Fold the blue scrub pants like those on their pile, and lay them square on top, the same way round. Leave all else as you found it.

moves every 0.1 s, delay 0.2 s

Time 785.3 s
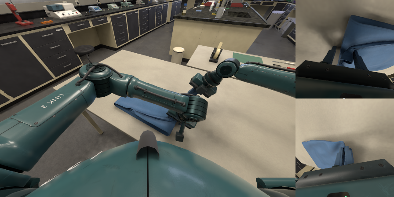C548 R552600343463591517579540454005e622542277 L532611315497593537417477551052e462546312 E500548

L498502502501500502500
L498502501501500502496
L497503502501500502500
L498503502501500502494
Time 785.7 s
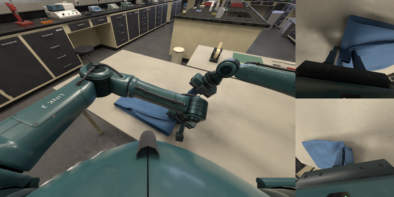C548 R552600343463591517579540454005e622542277 L532611315496593537418476551044e462546312 E500548

L497503502501499503500
L497502502501500503496
L497502502501500503500
L497502502501500503495
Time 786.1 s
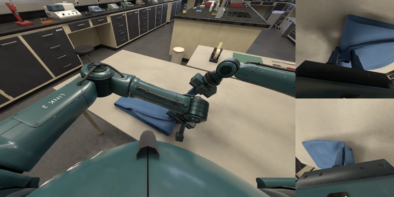C548 R552600343463591517579540454005e622542277 L531611316494592539418473551035e463546312 E500548

L497503502502500503500
L497502501502500503495
L496503502501500503500
L497503502501500503493
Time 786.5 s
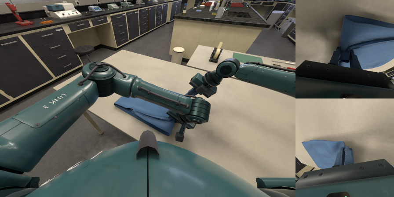C548 R552600343463591517579540454005e622542277 L530611316490591541419469550028e465545311 E500548

L497502502501499503500
L497503502501500503494
L497502502502500503500
L497502502501500503491
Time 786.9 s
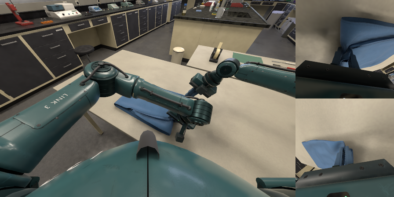C548 R552600343463591517579541454005e622542277 L529611317487589543421464549021e466545311 E500548

L498503502500500502500
hold
L500504500
L499503500500500500493
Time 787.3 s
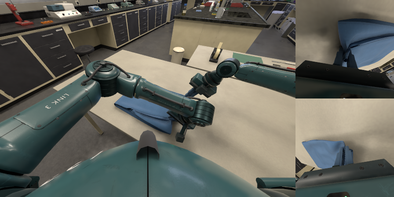C548 R552600343463591517579540454005e622542277 L528610317483587545422460548013e468544310 E500548

hold
L500504500499500500495
L501503500498500500495
L501503500498501499495
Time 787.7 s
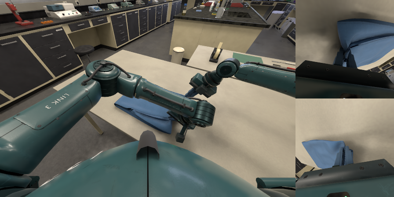C548 R552600343463591517579540454005e622542277 L528610317482587546422459547011e468544310 E500548

L500503500499501499500
hold
hold
R499500501500500499505
